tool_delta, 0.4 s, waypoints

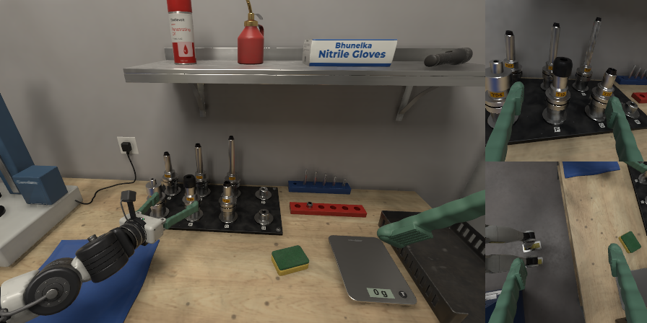R 159 195 113, -46 87 16, 8 -13 99, 124. L -205 432 557, 32 17 93, 95 0 -32, 124. Camera 1489, 0 46 89, 100 0 0

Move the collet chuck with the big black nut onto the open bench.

R500500500 L498495525500500500460
